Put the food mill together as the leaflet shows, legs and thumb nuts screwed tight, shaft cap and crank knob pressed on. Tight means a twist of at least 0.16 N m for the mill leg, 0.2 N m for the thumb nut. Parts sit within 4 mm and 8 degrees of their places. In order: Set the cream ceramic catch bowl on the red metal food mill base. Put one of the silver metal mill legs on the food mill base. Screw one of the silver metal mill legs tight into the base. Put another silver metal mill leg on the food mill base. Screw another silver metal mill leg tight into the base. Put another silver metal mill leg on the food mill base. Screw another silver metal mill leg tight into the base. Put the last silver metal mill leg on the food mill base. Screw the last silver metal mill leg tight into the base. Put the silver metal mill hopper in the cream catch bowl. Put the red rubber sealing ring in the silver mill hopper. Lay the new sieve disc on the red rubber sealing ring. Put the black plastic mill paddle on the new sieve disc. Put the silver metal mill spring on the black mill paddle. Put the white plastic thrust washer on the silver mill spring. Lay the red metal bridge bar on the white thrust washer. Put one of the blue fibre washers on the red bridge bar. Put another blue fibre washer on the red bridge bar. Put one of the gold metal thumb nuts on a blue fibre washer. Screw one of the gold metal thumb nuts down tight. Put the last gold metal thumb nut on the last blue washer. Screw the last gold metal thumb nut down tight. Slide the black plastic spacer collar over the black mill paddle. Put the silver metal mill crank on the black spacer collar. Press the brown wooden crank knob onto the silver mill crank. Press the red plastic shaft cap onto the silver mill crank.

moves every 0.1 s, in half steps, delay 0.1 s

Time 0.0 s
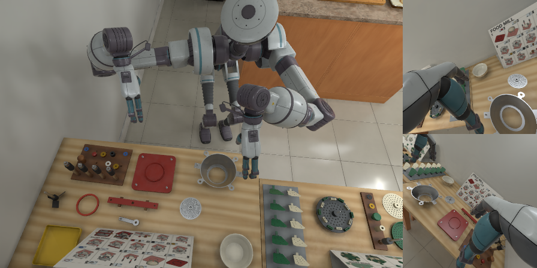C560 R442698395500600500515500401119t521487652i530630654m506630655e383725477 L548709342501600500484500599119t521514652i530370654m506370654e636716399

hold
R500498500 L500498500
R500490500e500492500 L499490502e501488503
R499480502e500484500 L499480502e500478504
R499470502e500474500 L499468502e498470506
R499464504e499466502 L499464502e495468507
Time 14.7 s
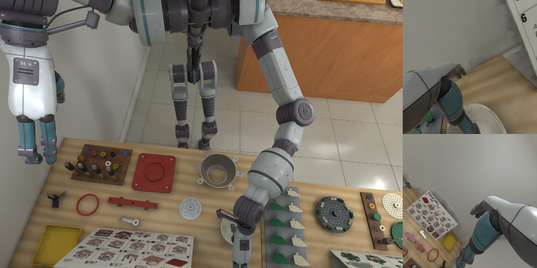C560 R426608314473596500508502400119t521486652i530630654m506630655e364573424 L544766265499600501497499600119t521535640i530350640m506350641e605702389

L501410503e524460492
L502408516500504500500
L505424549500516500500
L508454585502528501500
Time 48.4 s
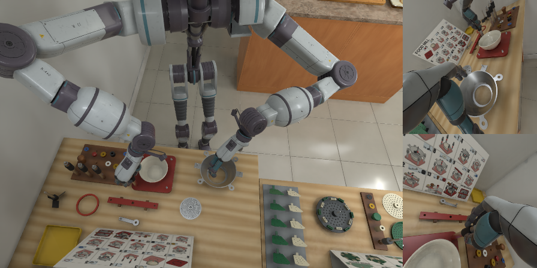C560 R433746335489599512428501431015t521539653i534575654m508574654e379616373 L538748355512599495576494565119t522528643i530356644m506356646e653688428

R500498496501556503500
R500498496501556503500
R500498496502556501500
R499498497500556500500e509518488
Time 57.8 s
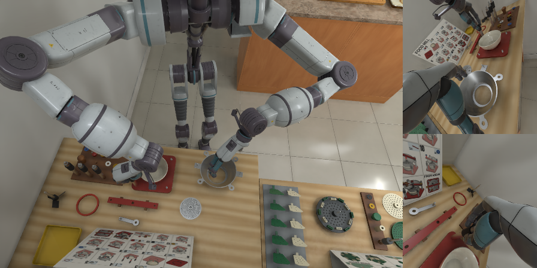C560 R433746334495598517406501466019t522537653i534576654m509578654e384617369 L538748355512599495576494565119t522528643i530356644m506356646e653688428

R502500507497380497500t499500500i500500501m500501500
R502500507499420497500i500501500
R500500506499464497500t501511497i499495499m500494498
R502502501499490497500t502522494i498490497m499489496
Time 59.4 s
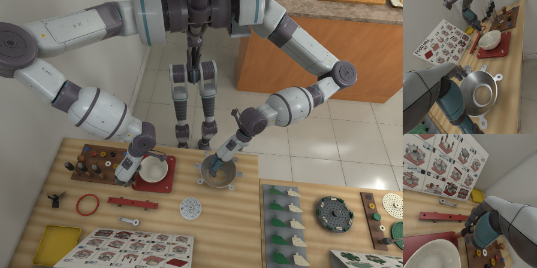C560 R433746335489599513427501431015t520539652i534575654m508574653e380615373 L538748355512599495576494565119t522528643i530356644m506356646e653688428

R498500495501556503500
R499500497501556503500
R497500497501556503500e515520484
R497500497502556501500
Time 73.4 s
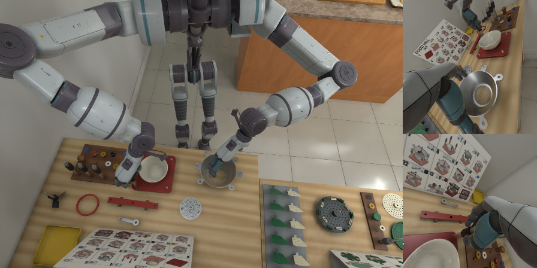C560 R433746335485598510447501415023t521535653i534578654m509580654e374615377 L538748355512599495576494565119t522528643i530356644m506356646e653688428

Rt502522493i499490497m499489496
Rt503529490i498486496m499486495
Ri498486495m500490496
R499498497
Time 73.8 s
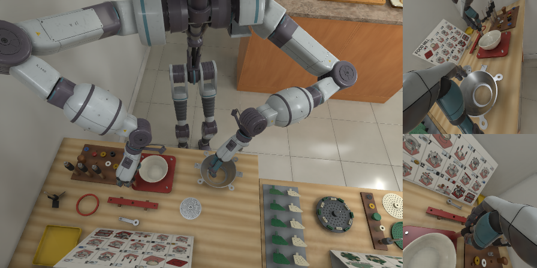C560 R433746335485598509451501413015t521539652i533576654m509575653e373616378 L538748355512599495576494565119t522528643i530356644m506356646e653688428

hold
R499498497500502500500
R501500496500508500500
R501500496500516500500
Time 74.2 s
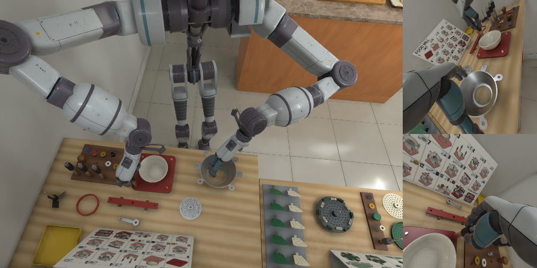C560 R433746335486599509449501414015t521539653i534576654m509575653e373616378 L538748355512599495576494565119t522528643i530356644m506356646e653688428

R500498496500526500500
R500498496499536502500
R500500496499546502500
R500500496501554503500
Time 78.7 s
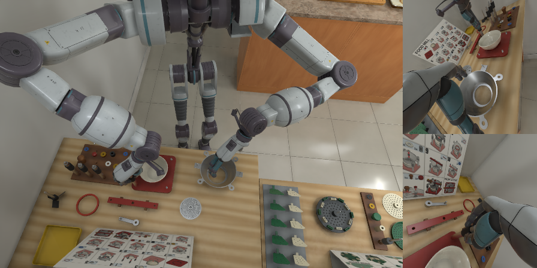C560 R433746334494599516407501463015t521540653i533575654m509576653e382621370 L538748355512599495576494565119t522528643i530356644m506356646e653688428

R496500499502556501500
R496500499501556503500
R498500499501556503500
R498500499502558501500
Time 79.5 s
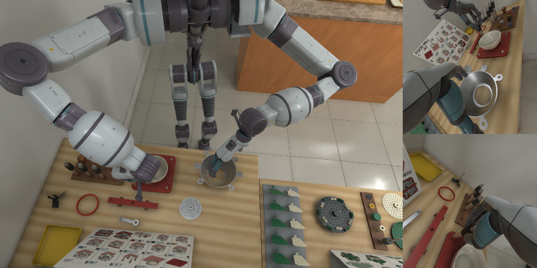C560 R433746334505599517403500525015t521540653i533575654m509576653e384624367 L538748355512599496576494565119t522528643i530356644m506356646e653688428

Rt504525491i498489496m500490496
Rt503516495i499493498m500494498
R500500500500502500500t501506498i500497499m500498499
R500500500500496500500t499500500i500501500m499500500
R500500500501456498500t500499500
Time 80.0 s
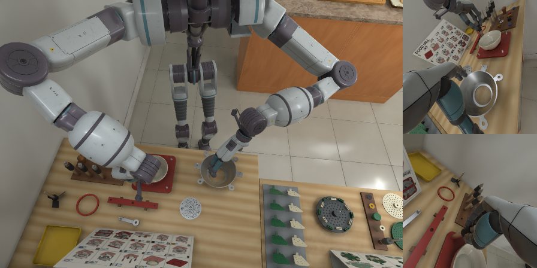C560 R433746334505599517403500526017t521539653i534576654m509577654e385624367 L538748355512599495576494565119t522528643i530356644m506356646e653688428

R502500501501408498500m500501500
R504500501499380497500i500501500
R503500503498374499500t499498500i500503500m501503500
R502498505496374499500m500503499
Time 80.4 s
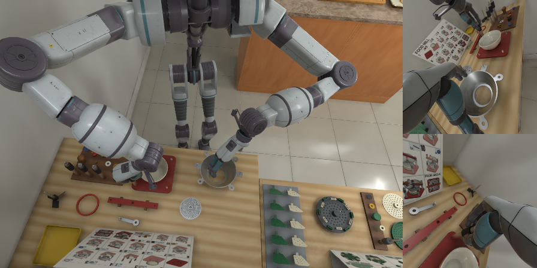C560 R433746334495598517406501465020t521537653i534577654m509578654e383617370 L538748355512599496576494565119t522528643i530356644m506356646e653688428

R502498507497380497500t500501500i500499500m500500501
R502500507499418497500t500501500i500496500m500497501
R499500504499462497500m500497501
Ri500501500m500495500
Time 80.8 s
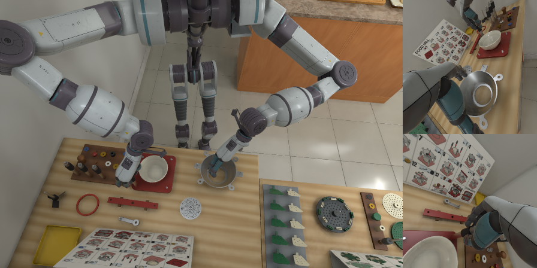C560 R433746335485598510449501414021t521536653i534577655m509578655e375614377 L538748355512599495576494565119t522528643i530356644m506356646e653688428

Rt501510498i499496499m500497499
Rt502517495i499493497m500494497
Rt502514496i499494498m500497497
Rt502515496i499493498m500495497
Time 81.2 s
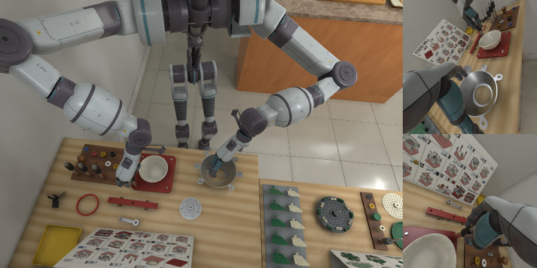C560 R433746335486599509451501413016t521538653i534576654m509575654e374614378 L538748355512599496576494565119t522528643i530356644m506356646e653688428

R501498498500502500500t502519495i498491498m499493497
R501498498499506502500t503521493i498490497m499492497
R501500498499514502500t503524492i498488496m499491496
R499500497500526500500t504527490i498487495m500490495
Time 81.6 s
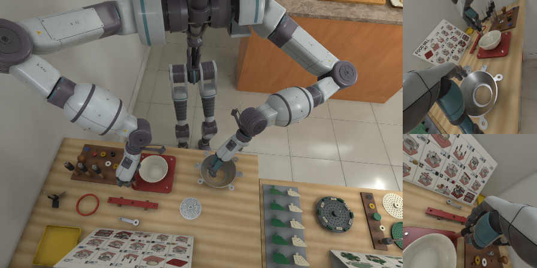C560 R433746335485599509448500414015t521539653i533576654m508575653e375614377 L538748355512599495576494565119t522528643i530356644m506356646e653688428

R499498497500536500500
R499498497502546501500m500490496
R500500496501554503500
R498498495501556503500
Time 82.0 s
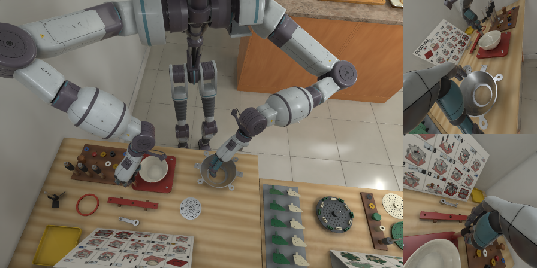C560 R433746335489599513428501431015t521540653i534576654m509575653e380616373 L538748355512599495576494565119t522528643i530356644m506356646e653688428

R497498497501556503500
R497500497502556501500
R497500497502556501500e512520485
R497498497501556503500
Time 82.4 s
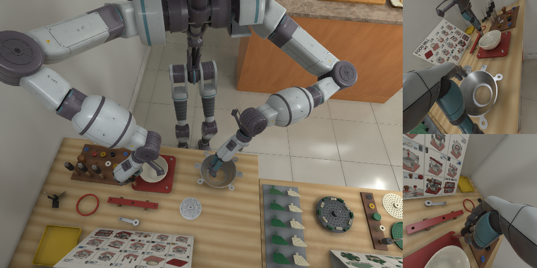C560 R433746335495599516407501463015t521540653i534576654m509574653e383619369 L538748355512599495576494565119t522528643i530356644m506356646e653688428

R497498497501556503500
R500498496501556503500
R497498497502556501500
R497498497500556500500
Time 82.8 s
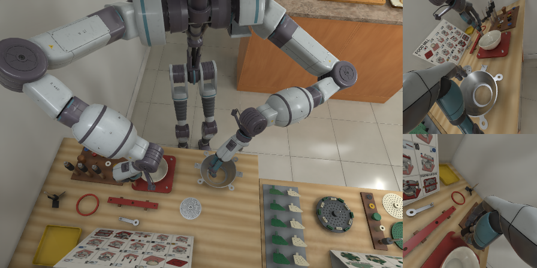C560 R433746334500598518400500501015t521540652i534576654m509575653e385622367 L538748355512599495576494565119t522528643i530356644m506356646e653688428

R497498497500546500500e496516500
R499498497
hold
hold
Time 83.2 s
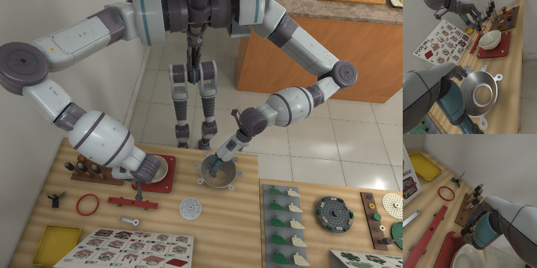C560 R433746334505598517403500525015t520540652i534576654m509575654e384624367 L538748355512599495576494565119t522528643i530356644m506356646e653688428

hold
R499498497500502500500t503520494i498490497m500492497
R499498497500496500500t501507498i499497499m500497499
R501498498500454500500t500499500i500501500m500501500
R503500499499406497500
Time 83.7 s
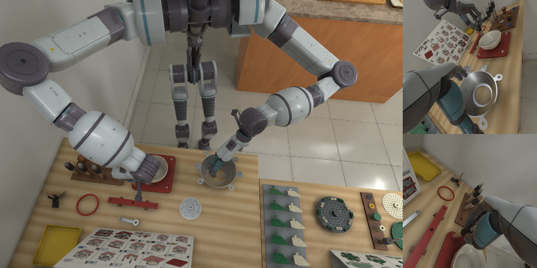C560 R433746334504598517403500523016t520539653i533576654m509575654e385623367 L538748355512599495576494565119t522528643i530356644m506356646e653688428

R504500500499378497500i500501500m500501500e484468519
R503500503498374499500t500500499i500501500m500500499
R502500505496372499500t500498500i500503500m500502500
R502500507497372497500i500502500
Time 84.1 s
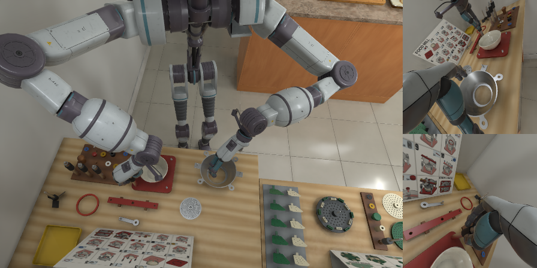C560 R433746334490598515417500444020t521536653i534578654m509577654e380616372 L538748355512599495576494565119t522528643i530356644m506356646e653688429

R502498507500372496500t499499500m500502500
R500498506498372495500
R500498506498374495500e406490605
R497500507498376495500t500501499
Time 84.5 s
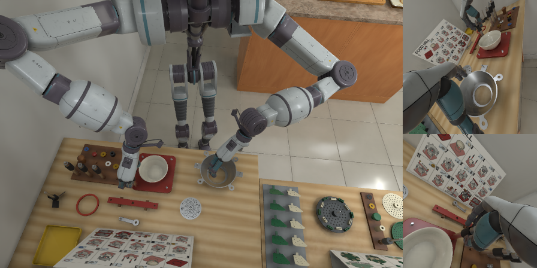C560 R433746334482598503491501400024t520534653i534579654m509579654e364613389 L538748355512599495576494565119t522528643i530356644m506356646e653688428

R498498506498382495500t500501500e447474580
R497498503498386495500i500501500m500501500
R497498503500388496500
R495500502501390496500t501500500
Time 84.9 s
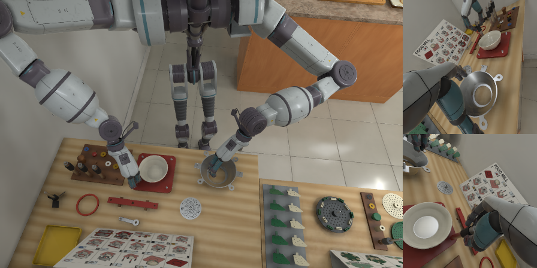C560 R433746335486598487566500425024t520535653i534580654m509580654e358606400 L538748355512599495576494565119t522528643i530356644m506356646e653688428

R494500500503406497500
R494500500503444497500
hold
hold
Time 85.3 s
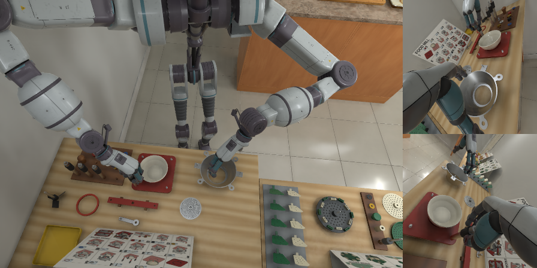C560 R433746335495598483595500470024t521535653i534580654m509580654e360603398 L538748355512599496576494565119t522528643i530356644m506356646e653688428

Ri500501500m500501500
Rt500500501m500501501
R500500500500498500500t500503501i500497501m500497501
R499502502t500504500
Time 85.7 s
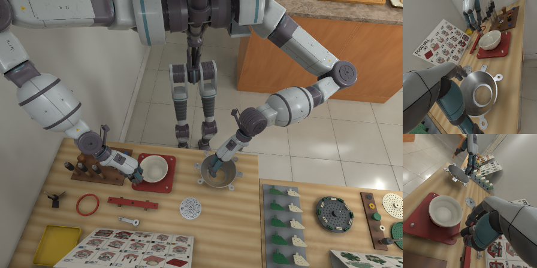C560 R433746335495599484595500469025t521535653i534581654m509581654e360603398 L538748355512599495576494565119t522528643i530356644m506356646e653688428

R502502501500532500500t500505500i500496500m500495500
R503500499502574501500t500504499i500499499m500498499
R504498500501604503500t501509498i499497499m500497499e480526514
R504500500499610502500t502514496i499495498m500496497e480542501
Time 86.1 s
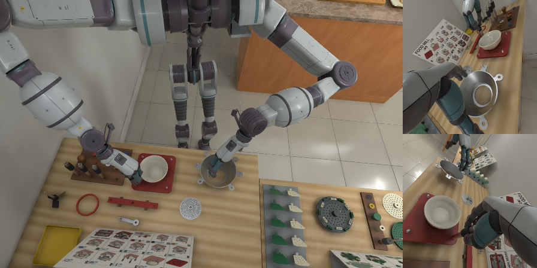C560 R433746335491599487582500442018t520538653i534578655m509577654e358605400 L538748355512599496576494565119t522528643i530356644m506356646e653688428

R504500500499612502500t503514496i499493498m500495498
R503500497499614502500t503514496m500495498e518548453
R502500494500618504500
R503500493500622504500i499493498e574522402
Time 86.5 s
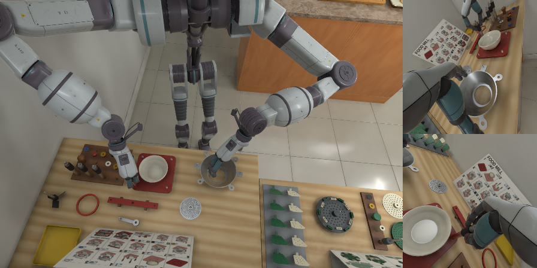C560 R433746335484599498517501401016t520540653i534577654m509576654e360614392 L538748355512599495576494565119t522528643i530356644m506356646e653688428

R503500493500626504500t503514496e589516397
R501502492500628504500e593516403
R500502494500628506500
R498500493502628505500
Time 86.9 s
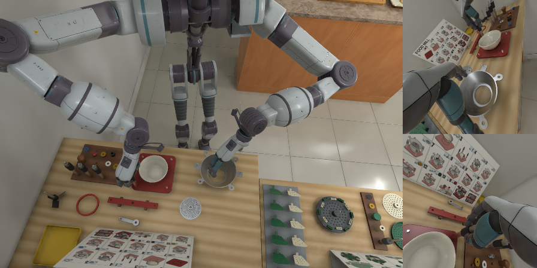C560 R433746335489599511436502423016t520539653i534577654m509575653e376618375 L538748355512599495576494565119t522528643i530356644m506356646e653688428

R498500493502628505500
R496500494503630503500
R496500494503622503500t503511497i499496499m500497499
R498500495504582501500t501504500i500498500m500499500
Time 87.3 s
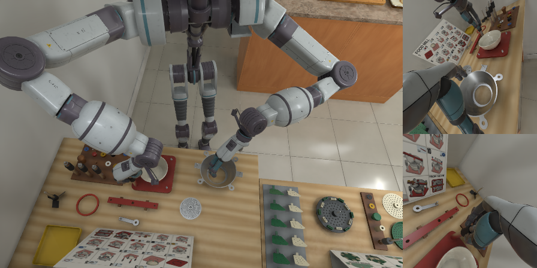C560 R433746335501599516400501501016t520539653i534577654m509575654e383624368 L538748355512599495576494565119t522528643i530356644m506356646e653688428

R500500496504530501500t500499500i500501500m500500499
R501500498502462501500m500500499
R503502499500408500500t501499500i500501500m500501500
R504500500498380499500i500502500m500501500
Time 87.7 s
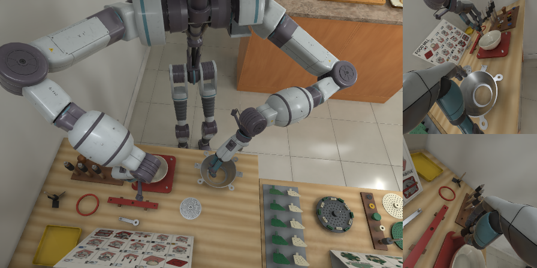C560 R433746334502598518400501507019t520537653i534578654m509576653e384622368 L538748355512599495576494565119t522528643i530356644m506356646e653688428

R503498503498374499500t500498500i500503500m500503500
R502498505497374497500i500501500
R502500507497374497500t500499499
R500500506498374495500
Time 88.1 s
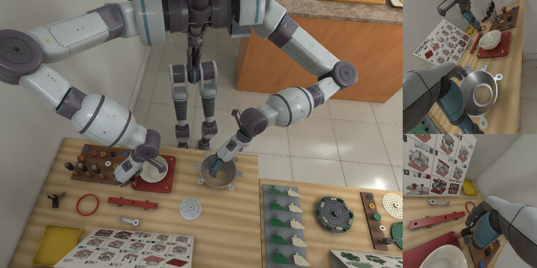C560 R433746334488598513430501429024t520535653i534580654m509579653e377615375 L538748355512599495576494565119t522528643i530356644m506356646e653688428

R500498506497380497500t501503500m500500501e412484588
R500498504497420497500t501504500i500496500m500497501
R501498503497470497500
R501504498501540498500t501502500i499500500m500500499
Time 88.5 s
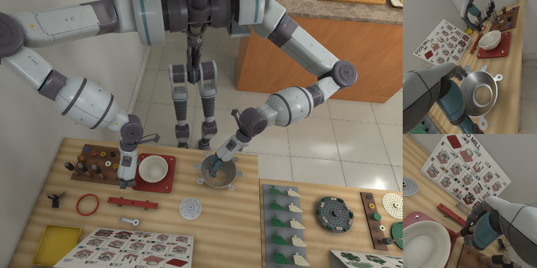C560 R433746335482598502490500400020t521537653i534578655m509578654e366613386 L538747355512599495576494565119t522528643i530356644m506356646e653688429

R500502494501592498500t501506499i499498499m500499499e559514437
R501502492502620501500t502511497i499495498m500497498
R500500494501626503500t502512496i499494498m500496498
R498498493500628504500t503513497i499494499m500496499
